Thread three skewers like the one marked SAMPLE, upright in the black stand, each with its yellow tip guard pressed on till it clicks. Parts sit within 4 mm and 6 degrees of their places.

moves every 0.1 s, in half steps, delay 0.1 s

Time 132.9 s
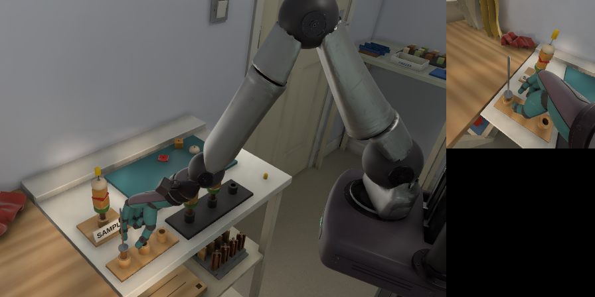C533 R465659403477589460414500550013t515527625i515567626m506543574r490540566l479539559e540536416

R492506486
R487512477
R486514473
R487512477
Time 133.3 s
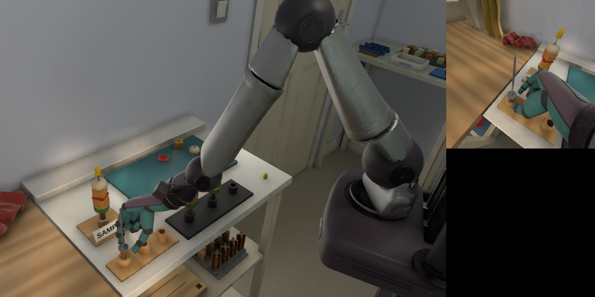C533 R463661400477588459414500550013t515527625i515567626m506543574r490540566l479539559e539537415

R492508483
hold
hold
hold
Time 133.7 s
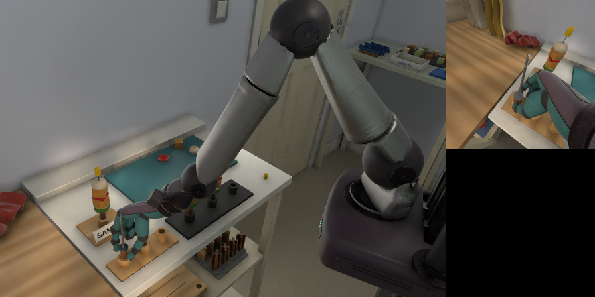C533 R461662397476588459414500550013t515527625i515567626m506543574r490540566l479539559e537539411

Rt500506500i501493500
hold
Rt500505500i501493500
Rt500505500i501493500
Rt500505500i501493500
